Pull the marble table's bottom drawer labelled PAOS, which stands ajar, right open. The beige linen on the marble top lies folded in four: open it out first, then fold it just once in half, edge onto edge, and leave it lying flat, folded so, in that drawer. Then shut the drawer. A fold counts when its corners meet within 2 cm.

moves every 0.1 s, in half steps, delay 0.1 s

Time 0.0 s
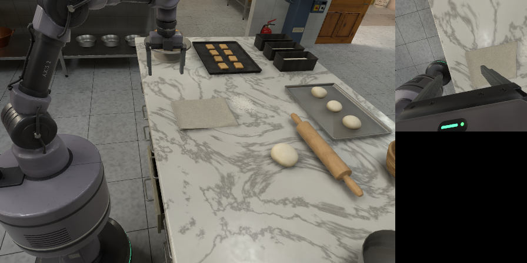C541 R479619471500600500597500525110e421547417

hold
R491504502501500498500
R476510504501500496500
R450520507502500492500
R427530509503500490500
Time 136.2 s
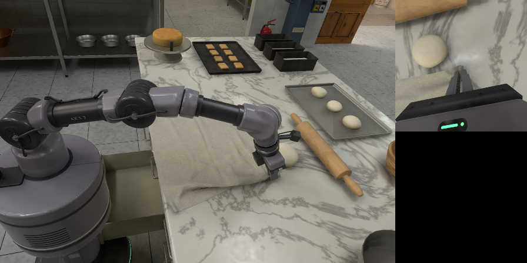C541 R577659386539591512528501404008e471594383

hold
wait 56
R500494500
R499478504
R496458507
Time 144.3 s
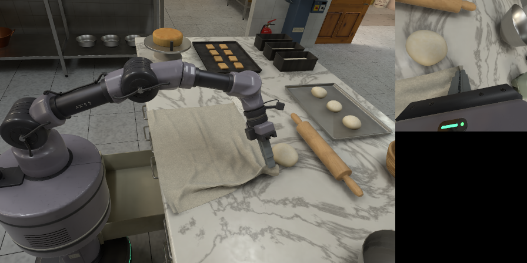C541 R573651389540580455516445418002e468589404

R489520540
R490516537
R492512529499500502526
R495506517
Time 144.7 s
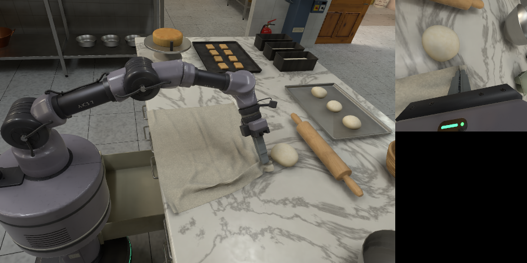C541 R571655397539579452516443419002e468591409

R498498506
R500492500
R500492500
R500494500
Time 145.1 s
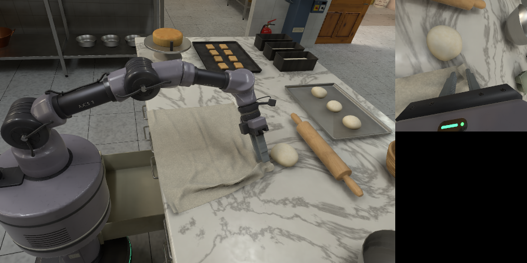C541 R571654399539579452517443419028e468592410

R498494499
R495486505
R490472512
R479450517504500501503
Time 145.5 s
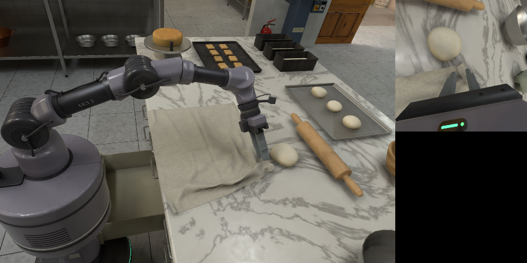C541 R570652400539579452517443419028e467590411

R467432514507500504521
R455428492516498511500
R450432470523496515540
R446436454529496516500
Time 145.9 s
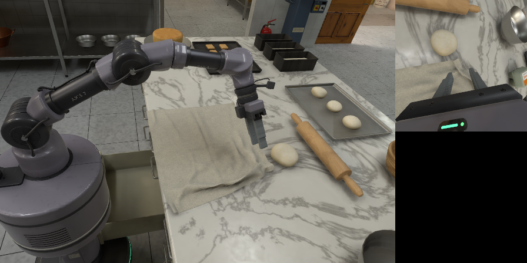C541 R562638400536584460520451415058e462579409

R444438449530496519519
R444438449530496521500
R445438450530496521517
R447440450530496519500
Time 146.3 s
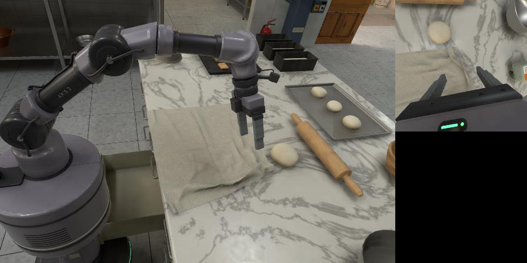C541 R551624389526595480528473408097e455566397

R451444453528496518506
R462458467521496514500
R475474478514498510500
hold
